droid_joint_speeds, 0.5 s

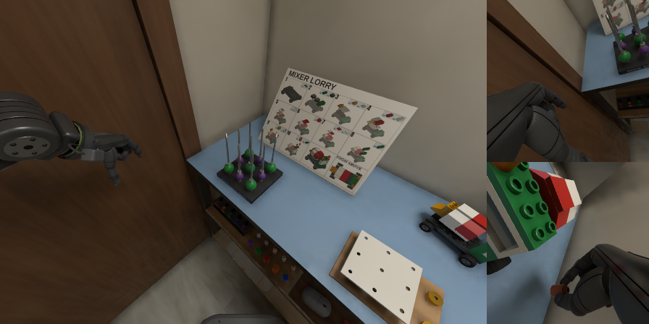R joints 82 104 -100 74 132 -42 -91, 366 -684 64, 21 -34 -91, 85 53 0, 4, tips 12 28 104, 15 50 106, 6 37 53, -8 34 48, -18 34 44. L joints 96 82 -81 134 76 -73 45, 430 268 201, -1 0 -100, -98 18 1, 52, tips 12 5 104, 12 -84 105, 5 -36 62, -8 -34 56, -18 -33 50. Torso joints 630. Base. Head 0 46. Camera 133 -1 522, 70 0 -72, 0 -100 0

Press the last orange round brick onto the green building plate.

[-0.22, 0.52, 0.34, 0.75, -0.37, 0.10, 0.65, 1.00, 0.002, 0.001, 0.000, 0.000, 0.000, 0.000, 0.000, 0.000, 0.000, 0.000, 0.000, 0.000, -0.001, 0.002, -0.002, 0.00, 0.00, 0.00, 0.00, 0.00, 0.00, 0.00, 0.34, 0.000, 0.000, 0.000, 0.000, 0.000, 0.000, 0.000, 0.000, 0.000, 0.000, 0.000, 0.000, 0.000, 0.000, 0.000, 0.000, 0.000, 0.000, 0.000, 0.00, 0.00]
